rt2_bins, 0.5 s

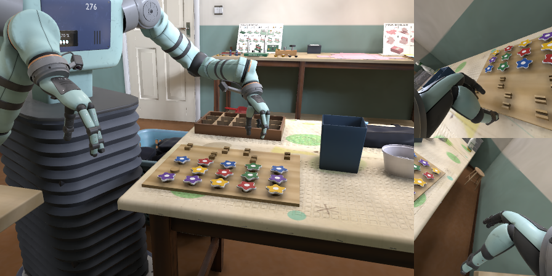R 419 -196 170, 0 0 -100, 100 0 0, 81, tips 13 -10 103, 18 89 104, 3 89 105. L 459 317 62, 1 -18 -98, -96 28 -7, 29, tips 13 -9 105, 13 -66 105, 5 -37 62. Base. Camera 936 -476 364, -61 73 -32, 77 64 0

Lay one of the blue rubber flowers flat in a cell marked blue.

0 128 128 128 128 128 128 0 128 128 128 128 128 128 128 128 128 186 81 128 149 131 156 159 128 127 128 128 128 128 128 128 129 128 128 128
